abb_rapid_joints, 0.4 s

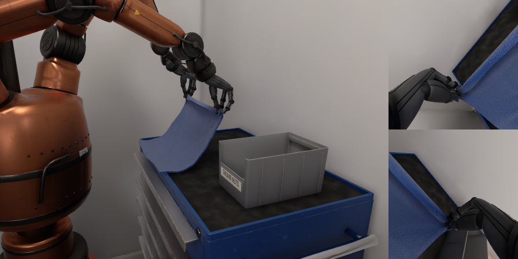R joints -28 74 11 58 -38 25 10, 571 243 180, 1 1 -100, 70 71 2, 2, tips 11 33 106, 16 46 106, 3 49 104, -11 41 102. L joints -13 26 -57 129 -2 -14 11, 373 440 184, -1 0 -100, -70 -71 1, 0, tips 13 -32 106, 19 -46 107, 4 -45 105, -11 -38 102. Torso joints 338. Camera 848 -595 363, -38 88 -27, 92 40 0
T_ROB_R: MoveAbsJ [-27.9,73.8,11.2,58.4,-38.5,25.4,10.4], vmax, fine, tool0;
T_ROB_R: g_MoveTo 1.6;
T_ROB_R: Set_thumb [11.0,32.9,105.9];
T_ROB_R: Set_index [16.5,45.5,106.3];
T_ROB_R: Set_middle [3.4,48.7,103.9];
T_ROB_R: Set_ring [-10.6,40.9,101.8];
T_ROB_L: MoveAbsJ [-13.4,26.2,-57.2,129.5,-1.5,-13.5,11.2], vmax, fine, tool0;
T_ROB_L: g_MoveTo 0.1;
T_ROB_L: Set_thumb [12.8,-32.5,105.5];
T_ROB_L: Set_index [19.0,-45.7,106.5];
T_ROB_L: Set_middle [3.8,-44.7,105.3];
T_ROB_L: Set_ring [-10.6,-38.1,102.0];
Set_torso [338.4];

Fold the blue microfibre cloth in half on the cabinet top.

T_ROB_R: MoveAbsJ [-27.0,85.9,11.5,46.3,-39.6,18.3,8.3], vmax, fine, tool0;
T_ROB_R: g_MoveTo 0.0;
T_ROB_R: Set_thumb [14.7,55.6,97.4];
T_ROB_R: Set_index [16.2,29.5,100.3];
T_ROB_R: Set_middle [3.5,47.2,103.2];
T_ROB_L: MoveAbsJ [2.7,36.5,-44.6,120.7,-7.5,-18.6,18.7], vmax, fine, tool0;
T_ROB_L: g_MoveTo 0.0;
T_ROB_L: Set_thumb [14.5,-53.8,96.9];
T_ROB_L: Set_index [16.8,-32.4,101.4];
T_ROB_L: Set_middle [4.1,-39.8,102.9];
T_ROB_L: Set_ring [-10.5,-38.4,101.7];
Set_torso [339.3];
